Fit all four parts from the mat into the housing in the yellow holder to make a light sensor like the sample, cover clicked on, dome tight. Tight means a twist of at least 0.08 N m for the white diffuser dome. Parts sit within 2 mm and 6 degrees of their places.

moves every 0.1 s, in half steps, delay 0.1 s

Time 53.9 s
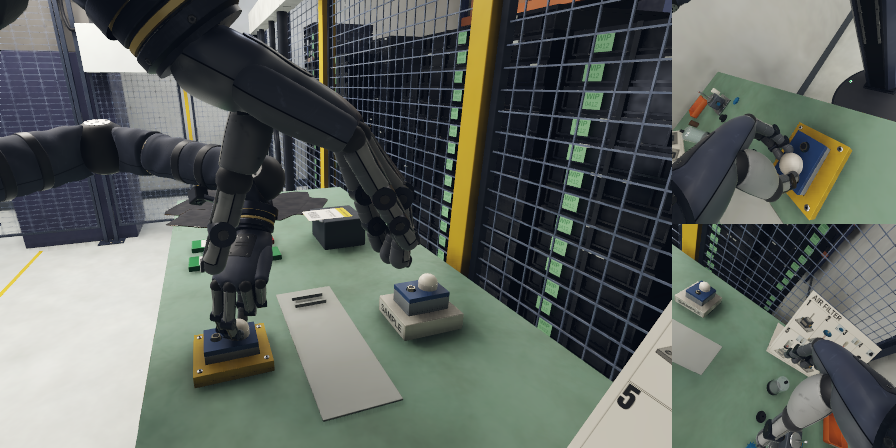C520 R492528312500600500597500524096t515488623i521606624m504606625r487607622l472604602e460515234 L461584374501600500526500597022t516472624i524434626m506434625r490457556l478459551e396527423

L498504501502572501500
L498504501502564501500t497484495i499509497
L499504502502556501500
L499504502502550501500t493484495m501505498e530496472
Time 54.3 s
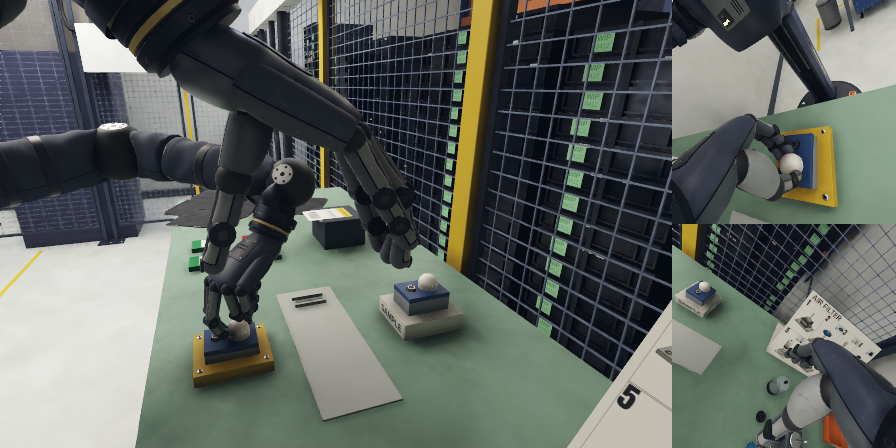C520 R492528312500600500597500524096t515488623i521606624m504606625r487607622l472604602e459516234 L461584374501600499571500570022t521472624i524435625m505435624r490457556l478459551e408528415

L500504500502534501500
Lt490485495i499507498
L500504500
hold
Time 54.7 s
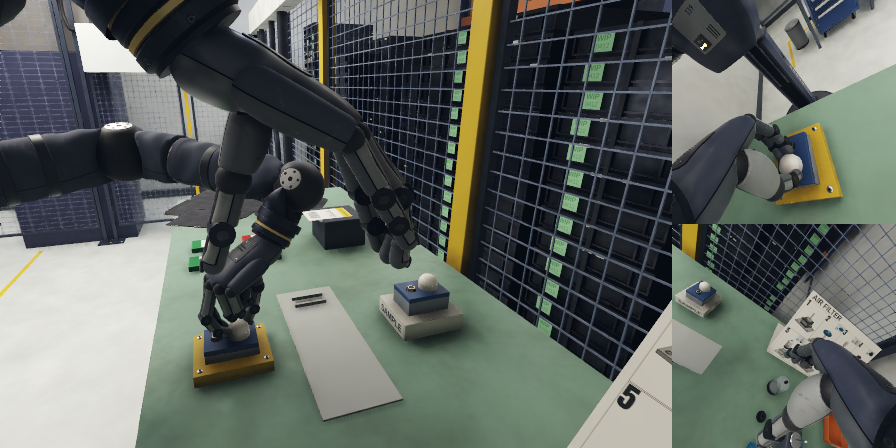C520 R492528312500600500597500524096t515488623i521606624m504606625r487607622l472604602e460515234 L461584374500600499583500555021t521472624i524436625m506435624r490457556l478459551e412527411

Lt494487496i499505499m500505499
Lt495494498i500502499m500502499
L502504499502502499500t500501500i500499500m500499500
Lt500502500i500498500m500498500
Lt500503500i500497500m500497500
L500500500t499504500i500496500m500496500
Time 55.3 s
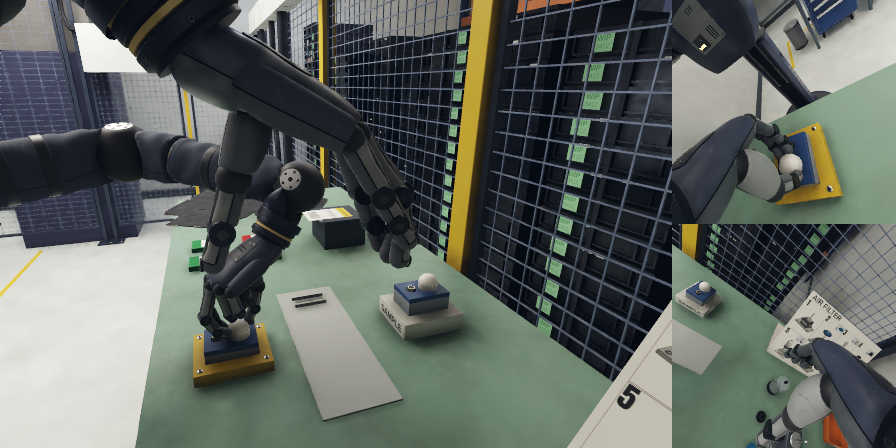C520 R492528312500600500597500524096t515488623i521606624m504606625r487607622l472604602e460515234 L461584374500600499584500555024t522474624i524434625m506433624r490457556l478459551e412527411

L500496500t497508500i500492500m500492501r500501502l500501502
L500480500t496506500i500492500m500494501r500502506l500502505
L500460500t496504500r500501505l500501504
L497442511500494500500t497502500r500501503e491468504
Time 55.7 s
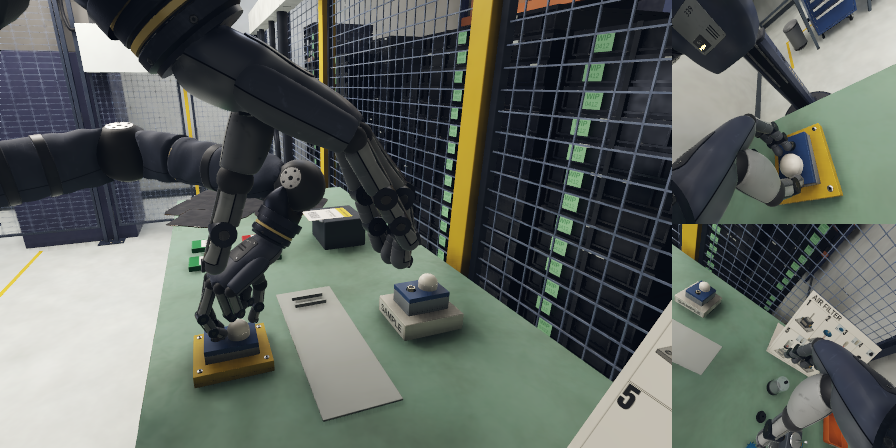C520 R492528312500600500597500524096t515488623i521606624m504606625r487607622l472604602e460515234 L461583374500600500584500555038t519480624i524427625m506426625r490458558l478460553e412527411

L494430524500484500500t498501500m500499500r500500502l500500502
L488432549500466500500r500500502
L482442573500444500500t499500500r500500502
L479450584500434500500r500500502l501500502
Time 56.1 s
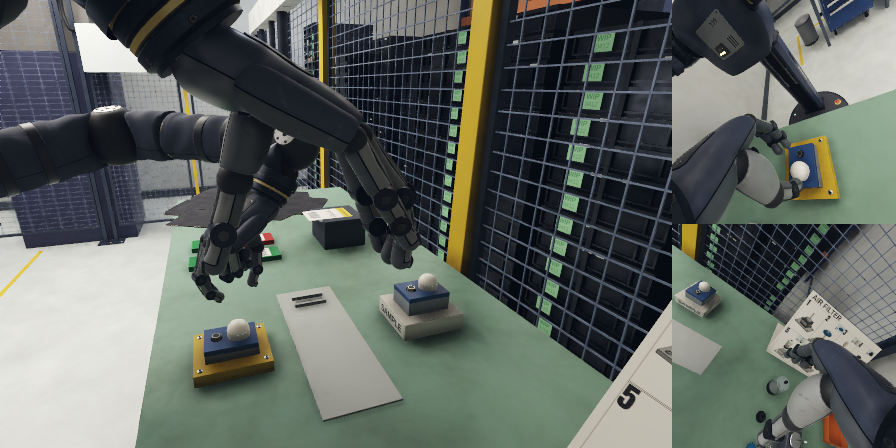C520 R492528312500600500597500524096t515488623i521606624m504606625r487607622l472604602e460515234 L460569380501600500575500566042t516482624i524424625m506425625r490459562l478460556e407521414

L479454584500436500500t499500500r500500502e427486546
L483462569500448500500r500500502e443488534
L488474549501462502500l500500501e458494521
L494486526501478502500r500501501
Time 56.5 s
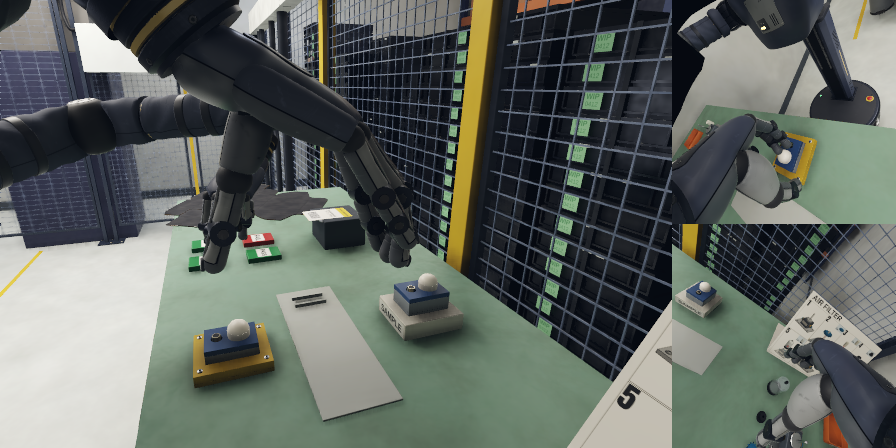C520 R492527313500600500597500524096t515488623i521606624m504606625r487607622l472604602e460515234 L455559398501600500538500593042t515482624i524424625m506425625r490459565l479460558e391518424

L498496509r500501501l500501501
hold
hold
hold
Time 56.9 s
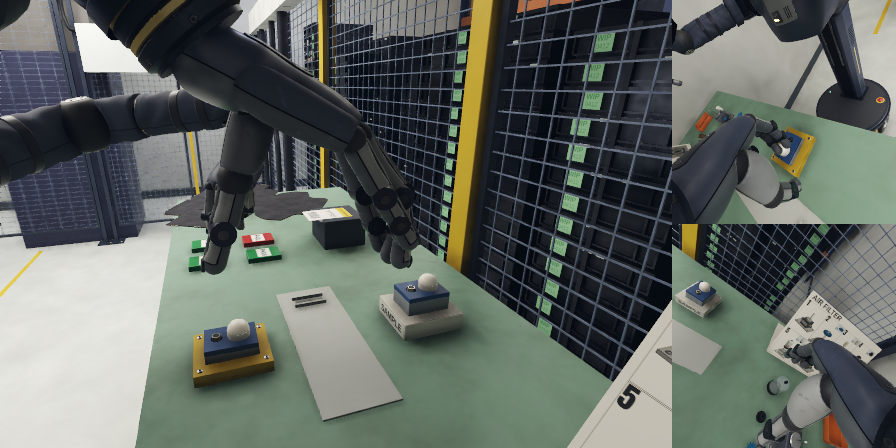C520 R492528312500600500597500524096t515488623i521606624m504606625r487607622l472604602e460515234 L455557401500600500528500596042t515482624i524424625m506425625r490460566l478461559e388518426

hold
hold
hold
hold
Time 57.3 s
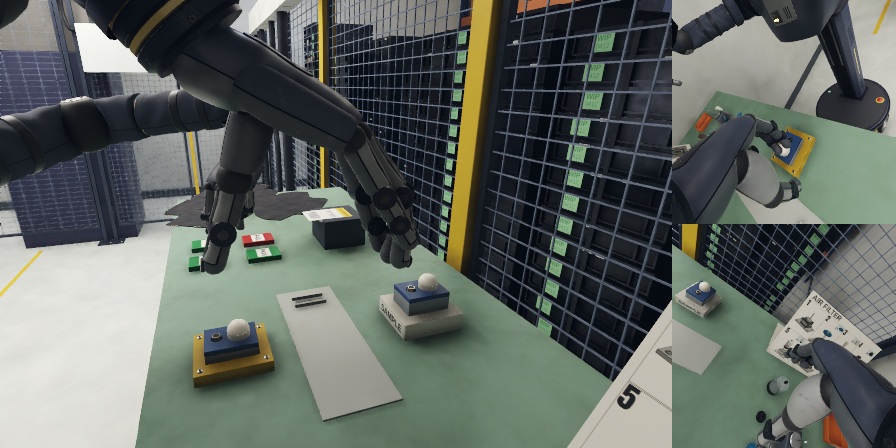C520 R492528312500600500597500524096t515488623i521606624m504606625r487607622l472604602e460515234 L454557401500600500529500596042t515482624i524424625m506425625r490460566l478461560e389518426

hold
hold
hold
hold
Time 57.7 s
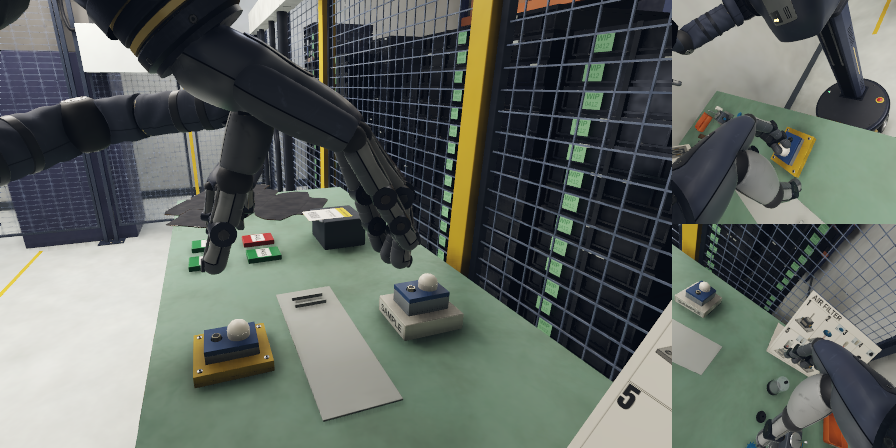C520 R492528312500600500597500524096t515488623i521606624m504606625r487607622l472604602e460515234 L454557401500600500529500596042t515482624i524424625m506425625r490460566l478461560e389518426

done
